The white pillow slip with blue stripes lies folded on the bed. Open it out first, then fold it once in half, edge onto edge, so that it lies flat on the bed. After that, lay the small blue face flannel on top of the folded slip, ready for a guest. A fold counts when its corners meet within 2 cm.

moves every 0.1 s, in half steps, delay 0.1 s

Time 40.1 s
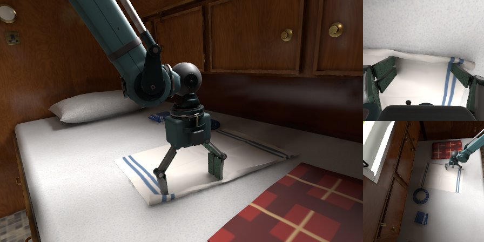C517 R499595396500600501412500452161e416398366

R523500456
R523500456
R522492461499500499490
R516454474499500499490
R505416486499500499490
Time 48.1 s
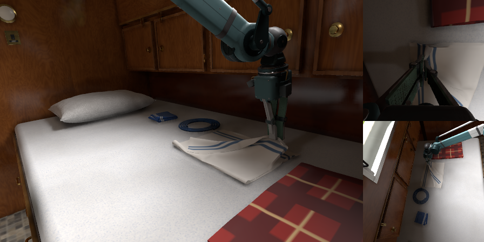C517 R575576438511599509417514446002e438422379

R528536517505500491500
R509512505
hold
hold
hold
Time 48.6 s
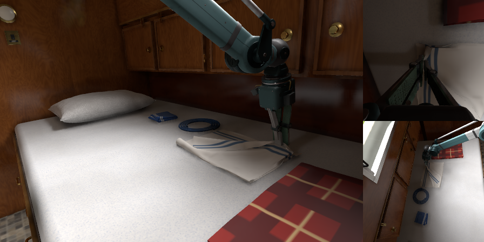C517 R580582441515598512418519446002e443428381

hold
hold
R507516501
R514530502
R516530504
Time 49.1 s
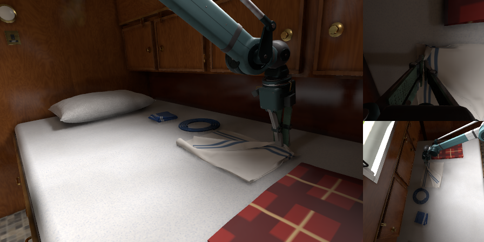C517 R582585442515598511418519446002e443429381

R511520502500500500528
R507512501
hold
hold
hold
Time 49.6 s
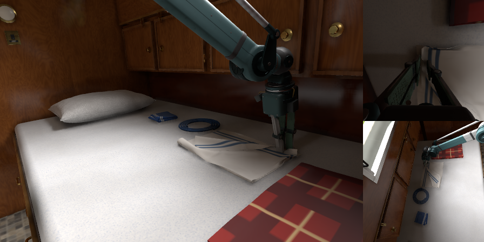C517 R584588442515598511418519446030e447434382

hold
R501500501500500500515
R506496505
R515492511
R522492515
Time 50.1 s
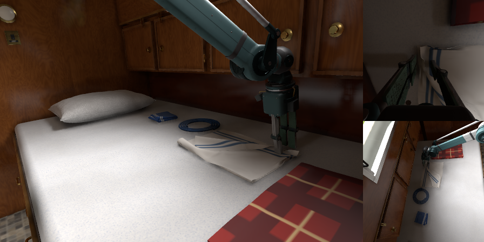C517 R585588443515598511418519446045e447434382

R526488516
R519460512499490501500
R507432507496478502500
R485444505493470502500
R465474506492466503500
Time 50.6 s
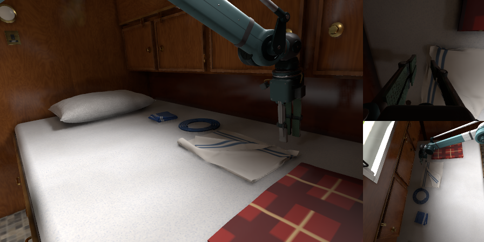C517 R589577446512599510424515437045e447436383

R438488508492466506500
R413490510492468506500
R400492512492470506500
R394494512492474506500
R393496513492478506500
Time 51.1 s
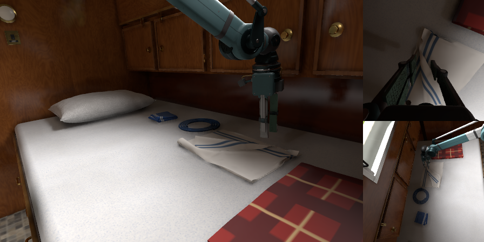C517 R568574448506600505446508416045e438425385

R393496511493480507500
R393500511493480507500
R391498509493482507497
R391500509495484509500
R396500508496486507500
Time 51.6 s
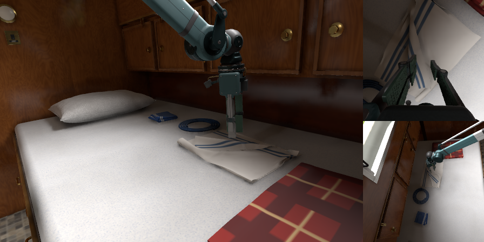C517 R538573451503600501463502407045e424411386

R404500507495486506500
R418498507495490506500
R452500505497494506500
hold
R499502499
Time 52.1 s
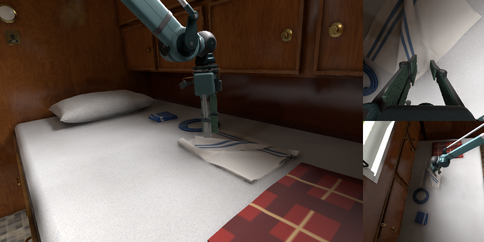C517 R518573453501600498472499404042e413403387

hold
hold
R501502501
hold
R500500500
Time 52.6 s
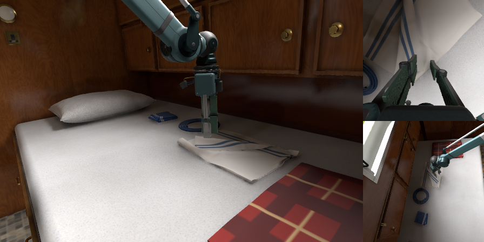C517 R518573453500600498472498404042e413404387

hold
R501506501
R507538504500490500500
R513570506500482500500
R510570507500486500500
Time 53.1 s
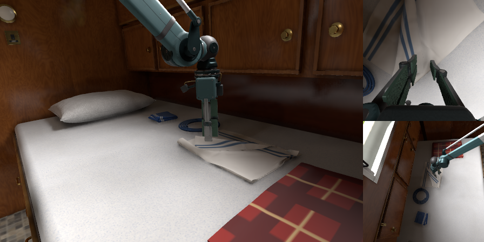C517 R519579454500600498477498403042e415406389

R503550503500492500500
R500532500
R500524500
R499512499
hold
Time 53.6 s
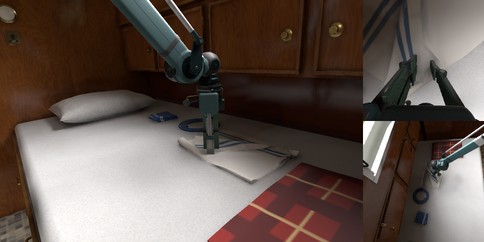C517 R520590454500600498483499402042e422413393

hold
hold
hold
hold
R501504501497500500490
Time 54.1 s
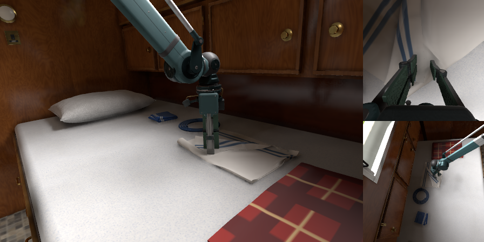C517 R520590454500600499482499402042e422412392

R501504501497500500490
R500506506499500501490
R502506510
R503506514
R503506514497500500490
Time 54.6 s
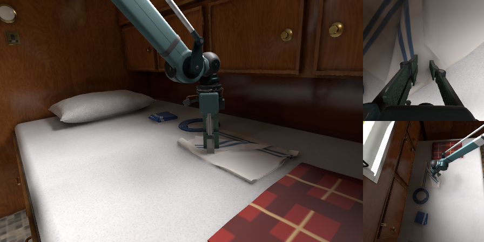C517 R520590455500600499483499402032e422413393

R502506513497500500490
R502508513500500500490
R502508513500500500490
R502508513500500500492
R500506508500500500495
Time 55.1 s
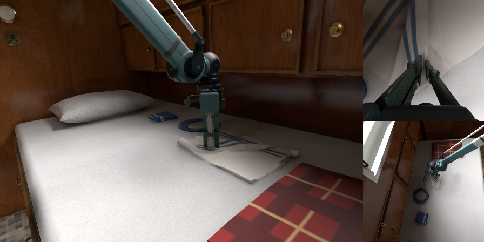C517 R521590459500600498483498402008e422415395

R502504504
R505496507501504499500
R506486514503508500500
R509472519503510500500
R514462523504514498500
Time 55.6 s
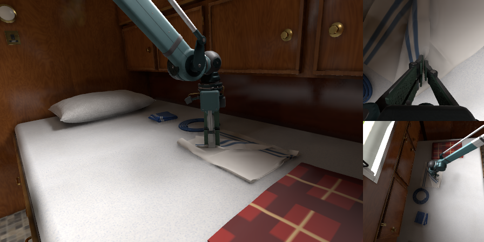C517 R522588461499600499479499402003e422415395

R517450532503518497500
R520448534501520499500
R512468522501514499500
R505490507
hold
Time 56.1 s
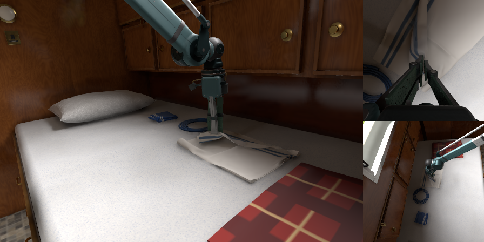C517 R526578468500600500465500406003e420413395

hold
hold
hold
hold
hold
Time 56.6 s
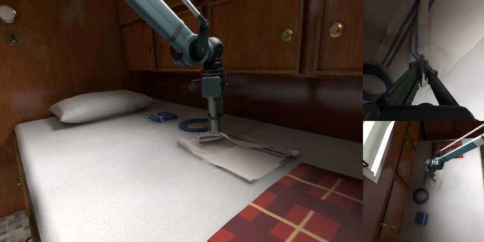C517 R526578468501600501465501406003e419412395

hold
R515478525501514499500
R529460548504530496500
R534466558504534496500
R537484558507534495500
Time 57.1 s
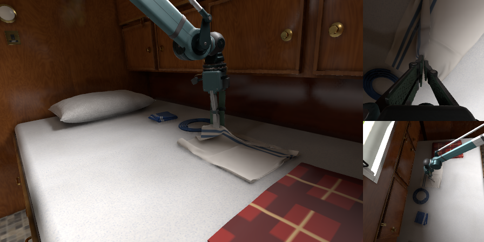C517 R530572475502600502452503412003e419413396

R537500561510534492500
R534510561511534491500
R534522561511534491500
R534534555511534491500
R522546539514532491500
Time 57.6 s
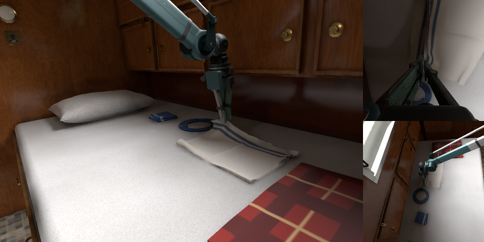C517 R540574491509599506427511433003e423420403

R511552521514526491500
R503534508510516492500
hold
hold
hold
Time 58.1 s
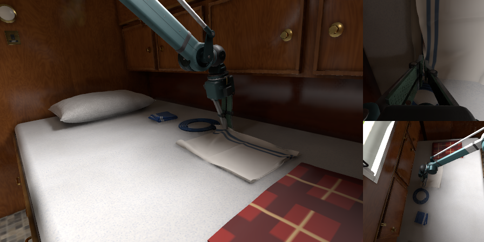C517 R543582495515598512418519447003e425424406

hold
hold
hold
hold
R508516512
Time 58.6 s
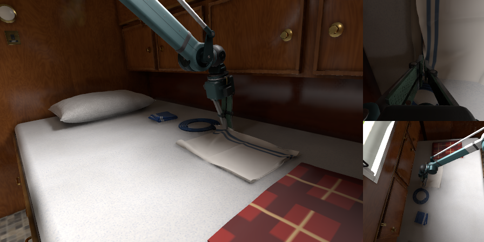C517 R542582495515598512418519447003e425424406

R515530525
R515532525
R511520515500500500527
R506512508
hold
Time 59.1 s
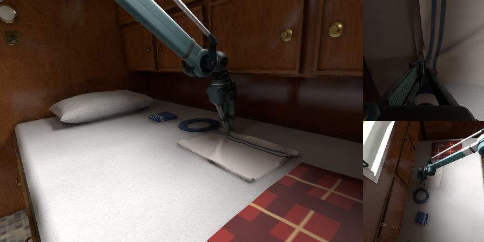C517 R546589500515598511418519447003e428431409

hold
hold
hold
R501498501500500500515
R509494505
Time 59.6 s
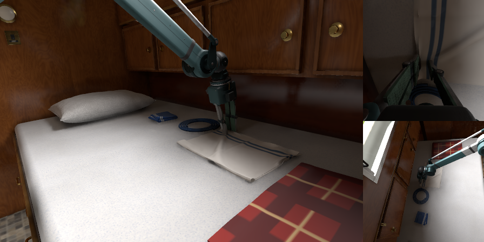C517 R546589500515598512418519447034e428431410

R516492509
R522492515
R523490516
R519462512499492499500
R508432510497486500504
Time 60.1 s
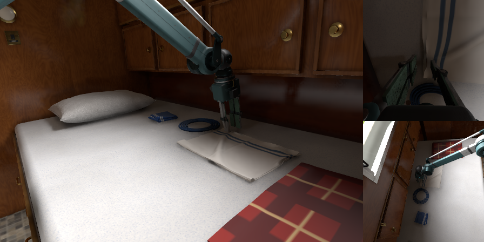C517 R551586503514598511418518446045e430434411

R482428516497484500500
R463444526497482500505
R453462530497484497500
R457480529499490499500
R471492520
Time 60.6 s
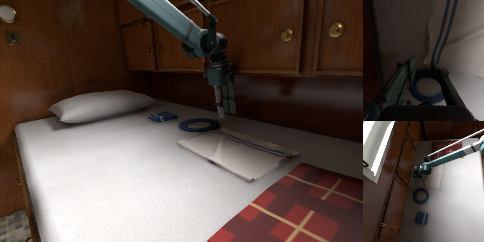C517 R544570509513599510427516434050e424427410

R490498505
hold
hold
R472498528497484500503
R440498557496470502504
